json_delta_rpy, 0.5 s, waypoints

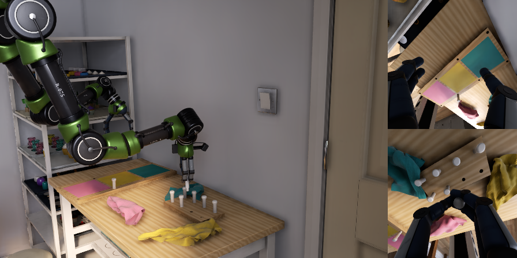R 563 -224 911, 1 1 -100, -35 -94 -2, 0, tips 0 0 141, 12 5 144, -12 4 144. L 602 381 984, 0 0 -100, 70 -71 0, 107, tips 0 63 146, 12 -61 147, -12 -61 147. Base. Camera -204 -1303 1383, 59 78 -21, 80 -60 -3

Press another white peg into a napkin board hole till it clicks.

{"right": {"position": {"x": 12.6, "y": 97.9, "z": 1.5}, "rotation": {"roll": 2.7, "pitch": -1.7, "yaw": -1.1}, "thumb": {"thumb_x": 0.0, "thumb_y": 9.0, "thumb_z": -4.8}, "index": {"index_x": 0.0, "index_y": -8.0, "index_z": -4.0}, "middle": {"middle_x": 0.0, "middle_y": -7.0, "middle_z": -3.0}}, "left": {"position": {"x": 0.2, "y": 0.2, "z": -0.2}, "grip": 0.87, "thumb": {"thumb_x": 0.0, "thumb_y": 1.1, "thumb_z": -0.2}, "index": {"index_x": 0.0, "index_y": -1.3, "index_z": -0.2}, "middle": {"middle_x": 0.0, "middle_y": -1.3, "middle_z": -0.2}}}
